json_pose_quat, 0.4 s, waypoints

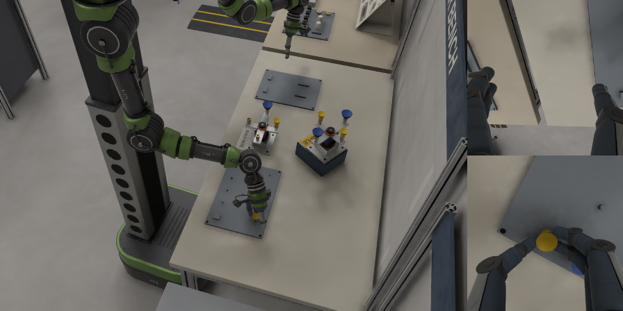R 489 -188 34, 0 0 -100, -69 72 0, 20, tips 0 -19 146, 12 19 147, -12 18 147. L 371 715 119, 16 24 -96, -26 -93 -28, 126, tips 0 75 146, 12 -74 146, -12 -74 146. Base. Camera 709 -1020 1374, -22 61 -76, 94 35 1
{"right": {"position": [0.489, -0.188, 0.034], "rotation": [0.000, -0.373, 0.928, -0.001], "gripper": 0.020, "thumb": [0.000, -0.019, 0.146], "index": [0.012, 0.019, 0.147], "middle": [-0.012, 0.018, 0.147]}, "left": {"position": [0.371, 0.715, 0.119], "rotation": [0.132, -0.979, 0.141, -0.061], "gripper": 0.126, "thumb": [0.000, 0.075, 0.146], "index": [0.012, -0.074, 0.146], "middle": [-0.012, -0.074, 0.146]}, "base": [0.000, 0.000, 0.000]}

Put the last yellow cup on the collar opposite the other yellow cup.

{"right": {"position": [0.488, -0.188, 0.035], "gripper": 0.001, "thumb": [0.000, -0.003, 0.140], "index": [0.012, 0.009, 0.143], "middle": [-0.012, 0.007, 0.143]}, "left": {"position": [0.371, 0.714, 0.120], "index": [0.012, -0.074, 0.147]}, "base": [0.000, 0.000, 0.001]}
